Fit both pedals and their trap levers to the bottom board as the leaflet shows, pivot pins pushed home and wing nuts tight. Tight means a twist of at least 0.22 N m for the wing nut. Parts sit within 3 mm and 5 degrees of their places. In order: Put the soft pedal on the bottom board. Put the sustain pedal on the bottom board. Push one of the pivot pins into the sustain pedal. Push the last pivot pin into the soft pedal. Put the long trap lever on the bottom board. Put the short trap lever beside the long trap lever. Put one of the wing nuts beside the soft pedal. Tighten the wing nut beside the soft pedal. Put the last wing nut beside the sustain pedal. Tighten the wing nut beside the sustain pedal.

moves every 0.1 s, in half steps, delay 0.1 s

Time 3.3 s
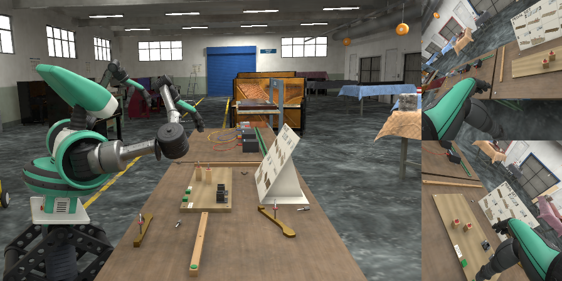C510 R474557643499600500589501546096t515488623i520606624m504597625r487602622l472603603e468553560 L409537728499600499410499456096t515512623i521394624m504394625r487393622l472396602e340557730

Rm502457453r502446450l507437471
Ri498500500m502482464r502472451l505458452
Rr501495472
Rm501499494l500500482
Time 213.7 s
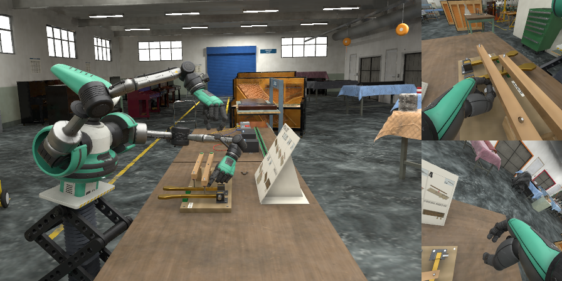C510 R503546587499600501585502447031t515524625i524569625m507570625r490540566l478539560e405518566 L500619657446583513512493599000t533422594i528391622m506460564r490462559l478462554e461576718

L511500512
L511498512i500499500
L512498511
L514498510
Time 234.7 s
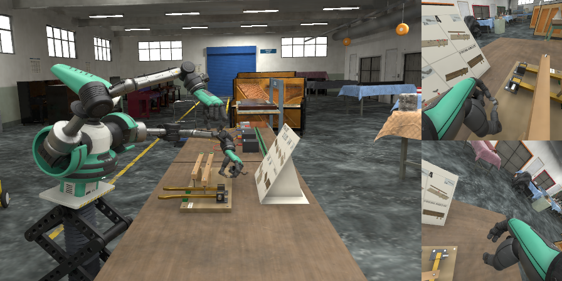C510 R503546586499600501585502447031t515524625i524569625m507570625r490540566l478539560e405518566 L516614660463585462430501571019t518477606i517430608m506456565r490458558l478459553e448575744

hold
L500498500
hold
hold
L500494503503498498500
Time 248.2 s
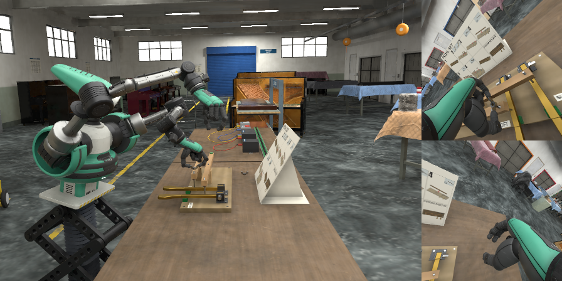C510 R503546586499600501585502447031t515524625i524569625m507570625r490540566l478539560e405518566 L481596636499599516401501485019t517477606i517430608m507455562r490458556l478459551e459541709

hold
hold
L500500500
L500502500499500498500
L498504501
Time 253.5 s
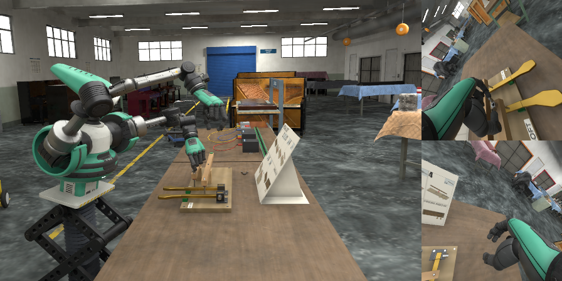C510 R503546586499600501585502447031t515524625i524569625m507570625r490540566l478539560e405518566 L482599635514599501486502599020t517478608i517430609m507455562r490457556l478459551e450555740

L497488502496462512500t499503500i499498500
L495492506496436522500t499505500i499494500m500501503r500502502l500501501
L488500511496416522500t498509505i498490504m500501506r500502504l500501503
L479502515496404515500t498512512i498486512r500502507l501502506e500476490
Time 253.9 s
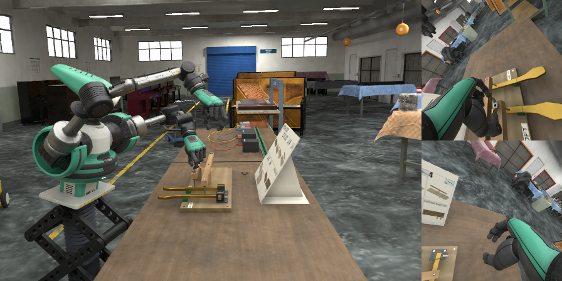C510 R503546586499600501585502447031t515524625i524569625m507570625r490540566l478539560e405518566 L481596636506600501460501592025t516481607i517427609m507455563r490457556l478459551e449552740

L471502511497402507500t499514515i499484516m500500506l501501505e508464473
L467500501498410501500t501513511i500490511m500500506r500500503l500500502
L470500489502442499500t503508506r500500502l500500502
L473500479t502503502i500498501m500500503r500500502
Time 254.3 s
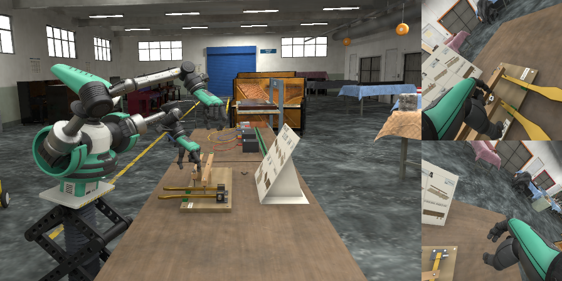C510 R503546587499600501585502447031t515524625i524569625m507570625r490540566l478539560e405518566 L475596638498600499412499547050t515497622i515408624m507456571r490459563l479461556e451546735

L473500482t501501501
L468500493t499500500r500500502l500500502
L466500507t498500500
L468500517r500501501
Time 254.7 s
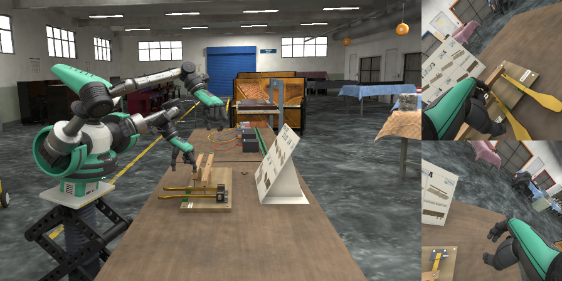C510 R503546587499600501585502447031t515524625i524569625m507570625r490540566l478539560e405518566 L470596635499600500407499537055t517500625i514403625m507456574r490459565l478461558e453543729

L478500528i501504501
L490500534i501505501l501500500
L507500534i500506501
L518500529i499506501e484510533
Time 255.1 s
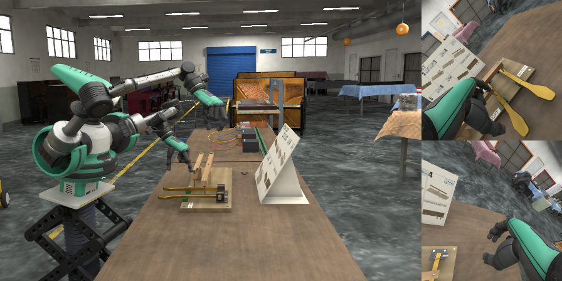C510 R503546586499600501585502447031t515524625i524569625m507570625r490540566l478539560e405518566 L465597639499600500408499538056t515500625i516403625m507456574r490460566l478461559e451544734

L529500521i498505501e488506521
L537500511500498500500i498502500e494502512
L537500496i497499499
L531498485i498496499
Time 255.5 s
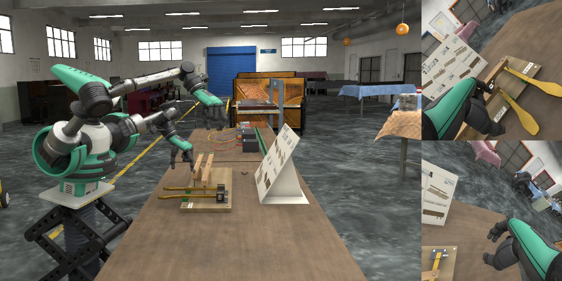C510 R503546586499600501585502447031t515524625i524569625m507570625r490540566l478539560e405518566 L470597644499600500408499539051t515500625i516412627m507456574r490460566l479461559e448546739

L522500475i497493499
L512498468i499491499
L498498465i500491499
L485500469i501492499
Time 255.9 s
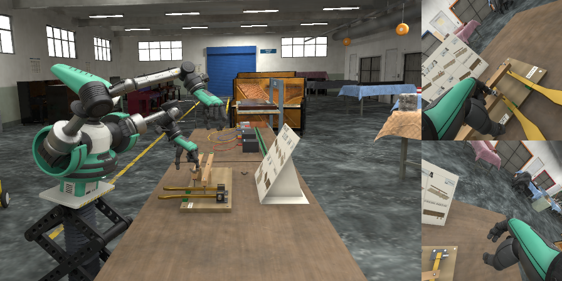C510 R503546587499600501585502448031t515524625i524569625m507570625r490540566l478539560e405518566 L474597640499600500407499538052t515500625i513410626m507456574r490460566l479461559e451545734

L474500477i502495499
L466500490
L466498504i502502500
L470498516i502505501
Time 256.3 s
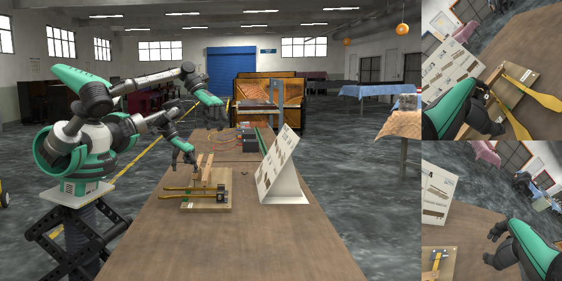C510 R503546586499600501585502447031t515524625i524569625m507570625r490540566l478539560e405518566 L470597635499600500407499538057t515500625i514400624m507456574r490460566l479461559e453544730

L478498525i502506501
L486500532i501507501
L500500534i500508502e480504534
L512502531i499509502
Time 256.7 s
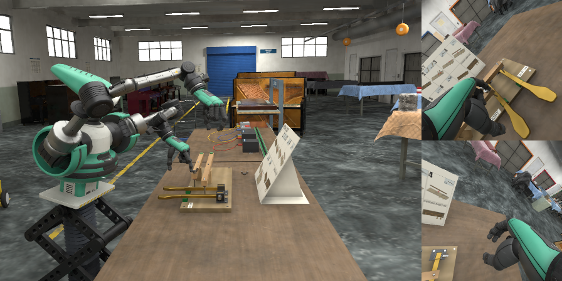C510 R503546586499600501585502447031t515524625i524569625m507570625r490540566l478539560e405518566 L466597639499600500408499538057t515500625i517401624m507456574r490460566l479461559e451545734

L523502526
L533502519i498504500
L537500504i497500500
L534500489i497497499
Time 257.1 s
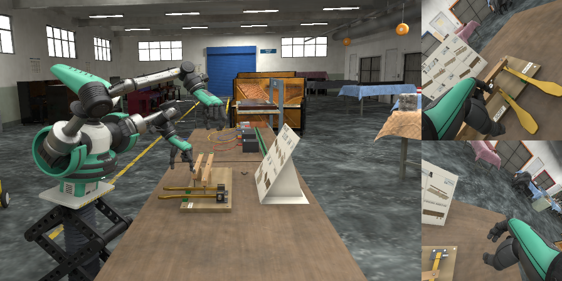C510 R503546586499600501585502447031t515524625i524569625m507570625r490540566l478539560e405518566 L469597644499600500408499539051t515500625i517412626m507456574r490460566l479461559e448546739

L526498474i497495499
L518498466i498493499
L502500464i499492499
L489502466i501492499
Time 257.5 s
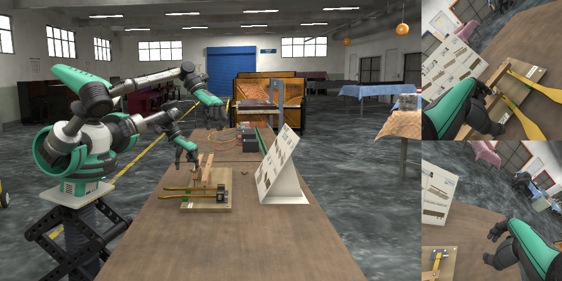C510 R503546587499600501585502448031t515524625i524569625m507570625r490540566l478539560e405518566 L474597641499600500407499538051t515500625i514413626m507456574r490460566l479461559e451546735

L477500474i502494499
L469500483
L466500497i502500500e499492496
L467500508i502502501e493490507
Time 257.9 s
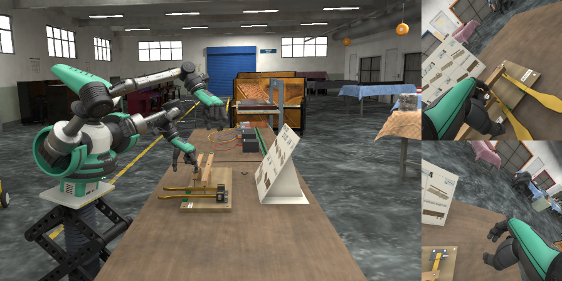C510 R503546587499600501585502447031t515524625i524569625m507570625r490540566l478539560e405518566 L471597635499600500407499538056t515500625i513402624m507456574r490460566l479461559e453544730

L475500520i502504501
L482500527i502506502
L494500533i501508502
L507500534i500509502
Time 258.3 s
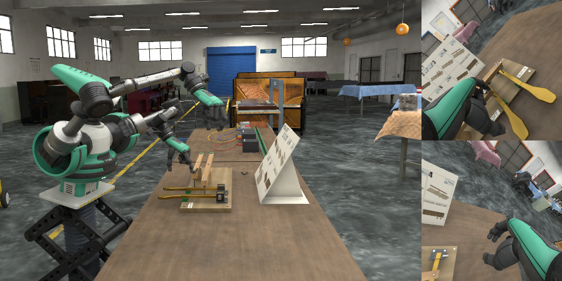C510 R503546586499600501585502447031t515524625i524569625m507570625r490540566l478539560e405518566 L466597638499600500407499538057t515500625i516400624m507456574r490460566l479461559e451543733

L519500528
L528500519i498507501
L535500508i498503500
L537500496i497499499
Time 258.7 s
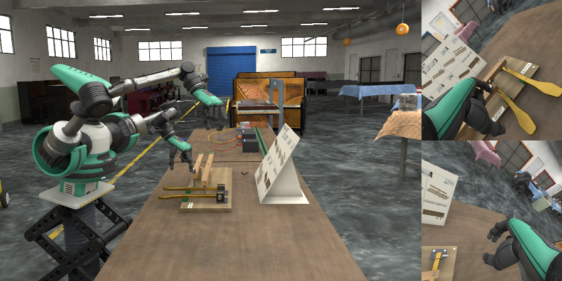C510 R503546586499600501585502447031t515524625i524569625m507570625r490540566l478539560e405518566 L468597643499600500408499539051t515500625i518411627m507456574r490460566l479461559e449546738

L530500484i497495499
L521502473i497490499
L509502467i497488498
L500500466i499487498
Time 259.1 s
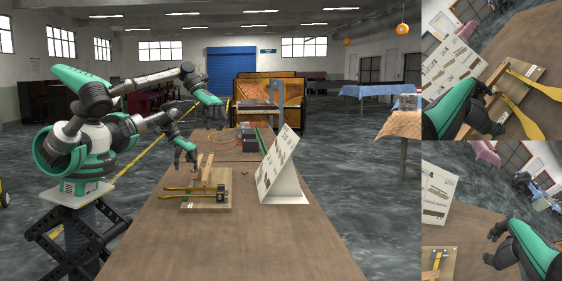C510 R503546587499600501585502448031t515524625i524569625m507570625r490540566l478539560e405518566 L473597641499600500408499538049t515500625i514415626m507456574r490460566l479461559e450546736

L485498469i501491498e511484470
L474498477i502495499
L467498491i503498500
L466498504i503502501
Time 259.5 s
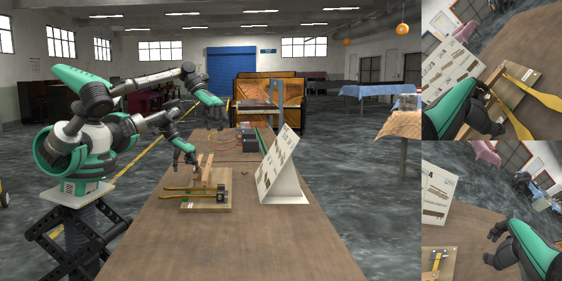C510 R503546586499600501585502447031t515524625i524569625m507570625r490540566l478539560e405518566 L472597635499600500407499538057t515500625i512400624m507456574r490460566l479461559e453544730

L473498517i503504502
L480500524i502507502
L492500530i501509502
L501500533i500510502
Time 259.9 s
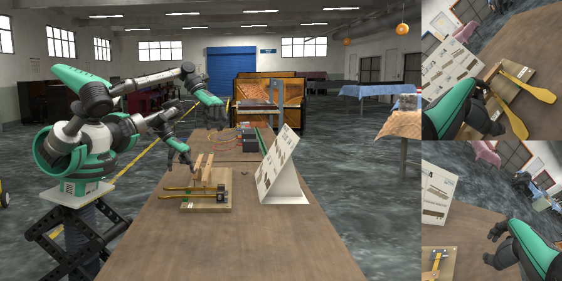C510 R503546586499600501585502447031t515524625i524569625m507570625r490540566l478539560e405518566 L466597638499600500407499538058t515500625i516398624m507456574r490460566l479461559e452544732

L515500531i499510502
L526502526
L535502515i498505500
L537502501i496500499e502500496
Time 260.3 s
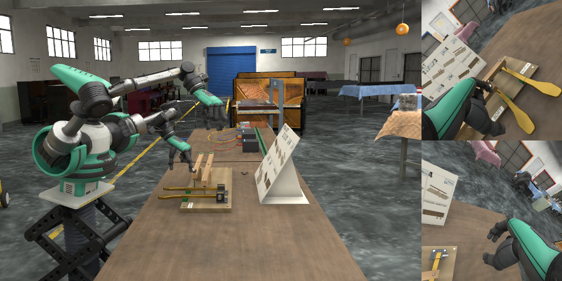C510 R503546586499600501585502447031t515524625i524569625m507570625r490540566l478539560e405518566 L467597642499600500408499539053t515500625i519408626m507456574r490460566l479461559e449547738

L531502485i497496499e509490482
L524502478i496492499
L517502483i497488499
L510502490i498484498
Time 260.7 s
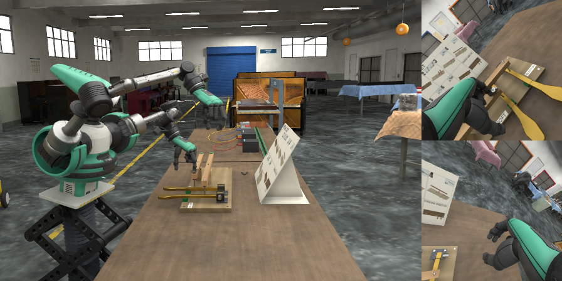C510 R503546587499600501585501448031t515524625i524569625m507570625r490540566l478539560e405518566 L473597641499600500408499538047t515500625i515419626m507456574r490460566l479461559e450546736

Li499482498
Li500482497
Li502484497
hold
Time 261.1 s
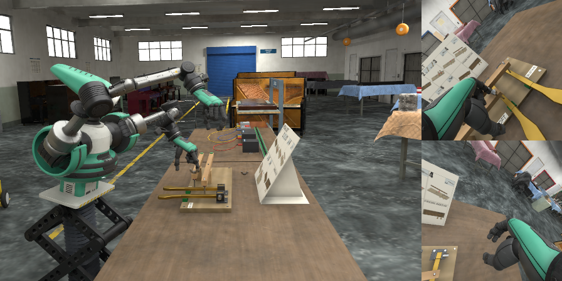C510 R503546587499600501585502447031t515524625i524569625m507570625r490540566l478539560e405518566 L474598641499600500407499538054t515500625i512406625m507456574r490460566l479461559e451546735

Li504495499
L500498500t500498499i502503501
L497490507t500495498i500507502
L495482511t501491492i500508502
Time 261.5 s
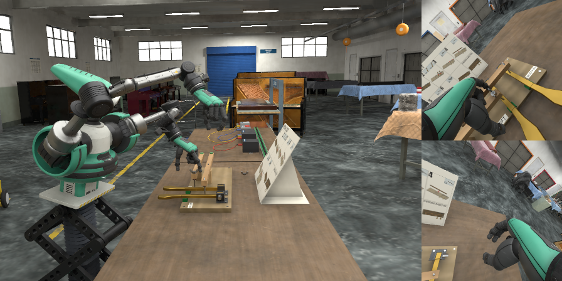C510 R503546586499600501585502447031t515524625i524569625m507570625r490540566l478539560e405518566 L474598640499600500407499538058t515500625i515397623m507456574r490460566l479461559e451546735

L498474511t501487484
L500472507500494500500t501490484
L506480498500468500500t501491489
L509496489500438500500t501492496i500502501
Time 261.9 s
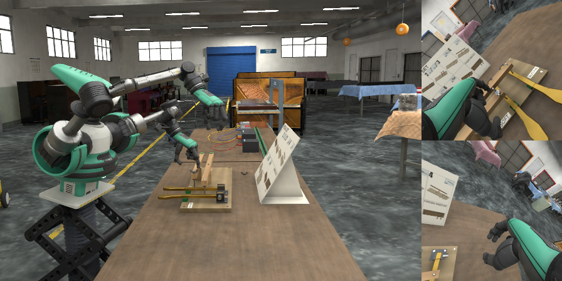C510 R503546587499600501585502447031t515524625i524569625m507570625r490540566l478539560e405518566 L474593642499600500407499536040t516486611i515404625m507456574r490460566l479461559e449545737

L515502482500418500500t500492497i500511501m500500499r500500499l500500499e530460411
L515504480500408500500t500497500i500504500m500500501r500499500l500500501e529462395
L515502480502404499500t500498500i500507493e524468391
L513502481503404500500t500500501i500508484m500500501r500500501l500500501e507456388
